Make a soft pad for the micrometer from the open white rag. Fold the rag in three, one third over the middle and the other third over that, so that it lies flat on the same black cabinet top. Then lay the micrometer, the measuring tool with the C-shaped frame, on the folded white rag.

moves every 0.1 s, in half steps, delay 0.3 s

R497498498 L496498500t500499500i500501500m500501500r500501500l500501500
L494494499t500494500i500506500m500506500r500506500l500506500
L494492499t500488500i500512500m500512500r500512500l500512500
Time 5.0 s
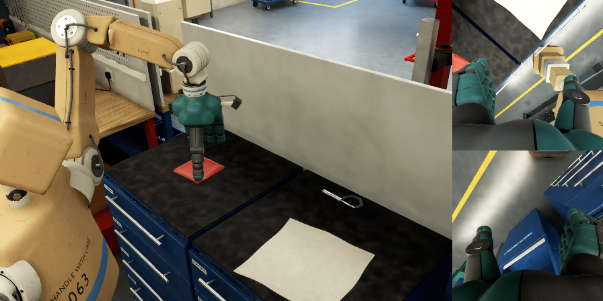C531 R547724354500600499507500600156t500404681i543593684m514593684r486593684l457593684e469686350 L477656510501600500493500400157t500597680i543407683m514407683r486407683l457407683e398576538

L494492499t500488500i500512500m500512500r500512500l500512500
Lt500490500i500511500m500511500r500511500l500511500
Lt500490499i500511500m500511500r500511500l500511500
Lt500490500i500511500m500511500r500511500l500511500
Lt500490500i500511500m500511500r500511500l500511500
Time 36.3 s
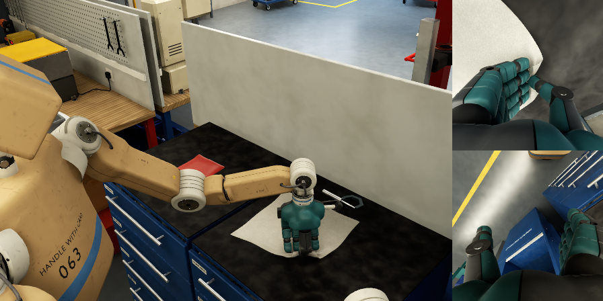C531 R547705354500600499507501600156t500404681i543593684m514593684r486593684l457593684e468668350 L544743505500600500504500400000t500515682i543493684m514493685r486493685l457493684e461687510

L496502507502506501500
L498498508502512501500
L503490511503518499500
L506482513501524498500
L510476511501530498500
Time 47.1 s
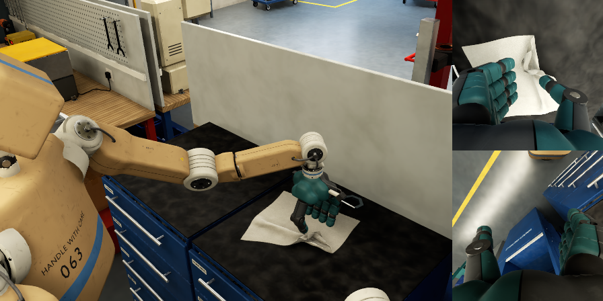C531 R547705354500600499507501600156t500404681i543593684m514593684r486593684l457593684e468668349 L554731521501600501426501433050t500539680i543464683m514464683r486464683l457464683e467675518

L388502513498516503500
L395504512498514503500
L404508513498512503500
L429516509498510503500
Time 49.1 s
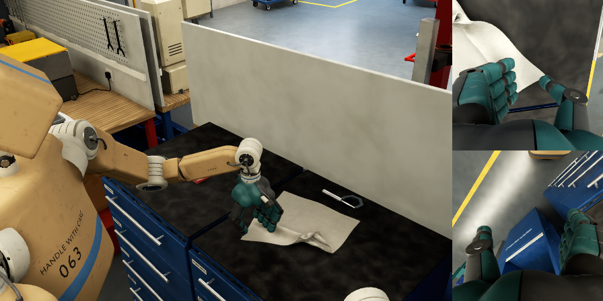C531 R547705354500600499507501600156t500404681i543593684m514593684r486593684l457593684e468668350 L509737528501600500413501451050t500539680i543464683m514464683r486464683l457464683e429692541

L498506499
L498508499
L496508500
L496508500
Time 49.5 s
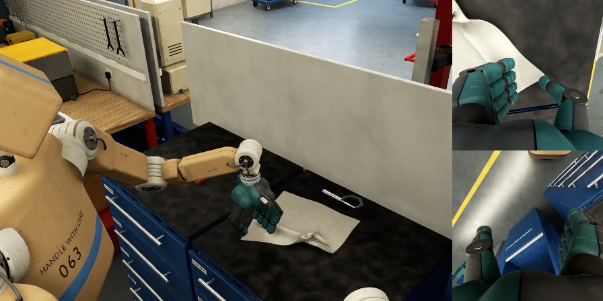C531 R547705354500600499507501600156t500404681i543593684m514593684r486593684l457593684e468668350 L509739528501600500413501451050t500539680i543464683m514464683r486464683l457464683e428692541

L497506498
L497506498
L498508499
L498508499
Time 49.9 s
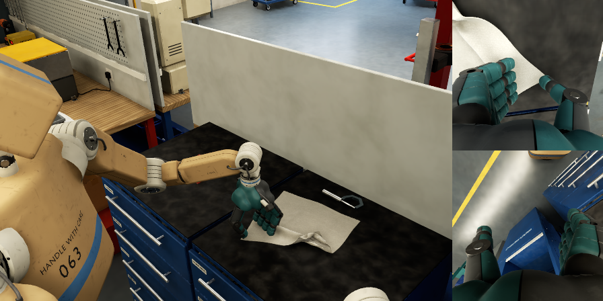C531 R547705354500600499507501600156t500404681i543593684m514593684r486593684l457593684e468668350 L509741529501600500413501451050t500539680i543463683m514464683r486463683l457464683e427693540

L497508498
L497496498
hold
hold
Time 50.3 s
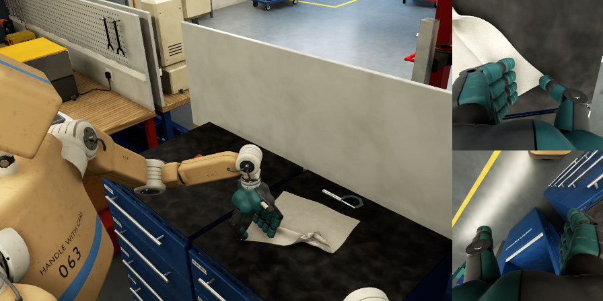C531 R547705354500600499507501600156t500404681i543593684m514593684r486593684l457593684e468668350 L509743528501600500413501451050t500539680i543464683m514464683r486463683l457464683e427694539

hold
hold
hold
Lt500501501
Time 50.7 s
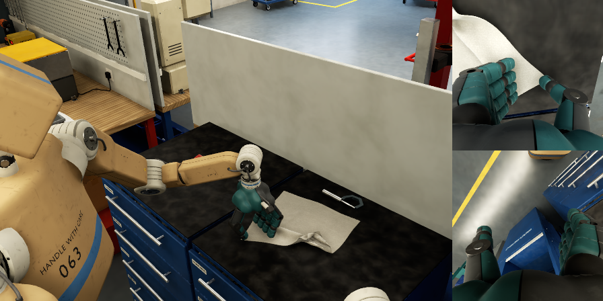C531 R547705354500600499507501600156t500404681i543593684m514593684r486593684l457593684e468668350 L509743528500600500413501451050t500539680i543464683m514464683r486464683l457464683e427694539

L498500499
L498502499
L498504499
Lt500499500i500501500m500501500r500501500l500501500
L500502500t500491498i500504499m500504499r500504499l500504499
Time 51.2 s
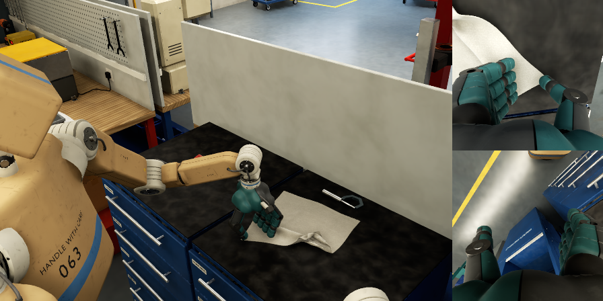C531 R547705354500600499507501600156t500404681i543593684m514593684r486593684l457593684e468668350 L509743528501600500413501451051t500540680i543464683m514464683r486464683l457464683e427694539

L502502501t500483496i500507499m500507499r500507499l500507499
L503502502t500476493i500510498m500510498r500510498l500510498
L503500502t500478493i500510498m500510498r500510498l500510498
L503500502t500483494i500509498m500509498r500509498l500509498
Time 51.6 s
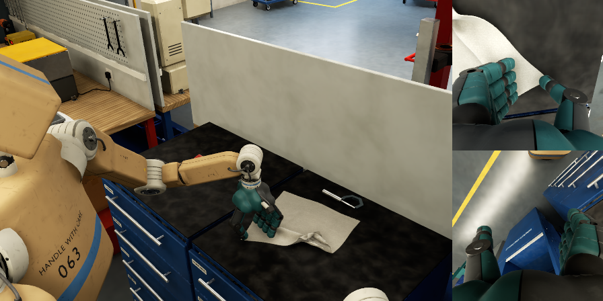C531 R547705354500600499507501600156t500404681i543593684m514593684r486593684l457593684e468668350 L509743529500600500413500451049t500539680i543464683m514464683r486464683l457464683e428694539

L503498499t500488497i500508499m500508499r500508499l500508499
L503500499i500507500m500507500r500507500l500507500
L502500501t500494500i500506500m500506500r500506500l500506500
L502500501i500505500m500505500r500505500l500505500
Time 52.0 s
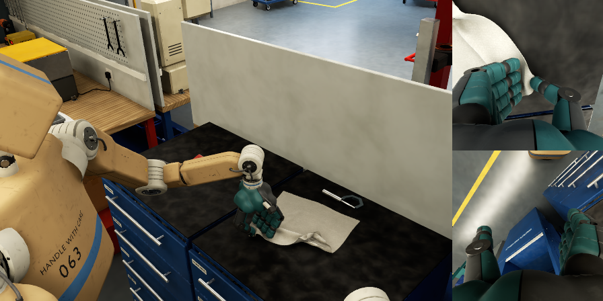C531 R547705354500600499507501600156t500404681i543593684m514593684r486593684l457593684e468668350 L510744529501600501413501451019t500519675i543474681m514474681r486474681l457474681e429694539

L503502502t500494499i500505499m500505499r500505499l500505499
L503502502t500496500i500504500m500504500r500504500l500504500
L502502501t500494499i500504500m500504500r500504500l500504500
L502502501i500504500m500504500r500504500l500504500
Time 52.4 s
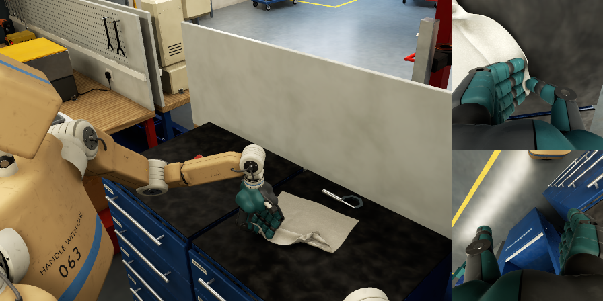C531 R547705354500600499507501600156t500404681i543593684m514593684r486593684l457593684e468668350 L512744530501600501413501451000t500509673i543483681m514483681r486483681l457483681e429694538

L503502502t500493498i500504500m500504500r500504500l500504500
L505504503t500492497i500505499m500505499r500505499l500505499
L504504505
L502502504t500491497i500505499m500505499r500505499l500505499
